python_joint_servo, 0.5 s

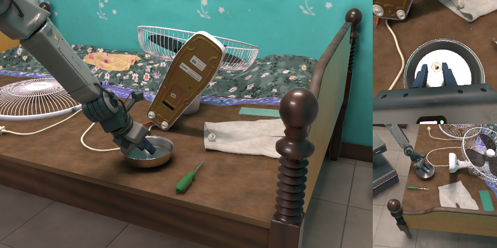R joints -42 44 -12 105 -33 -10 -140, 610 344 510, 55 33 -77, 51 -86 0, 31. Torso joints 157. Camera 390 -649 1007, 30 87 -39, 94 -33 -2
arm.servo_j([-0.729, 0.766, -0.215, 1.830, -0.577, -0.171, -2.446])
arm.gripper.move(0.031)
torso.move(0.157)

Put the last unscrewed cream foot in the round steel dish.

arm.servo_j([-0.660, 0.664, -0.127, 1.847, -0.639, -0.079, -2.433])
arm.gripper.move(0.036)
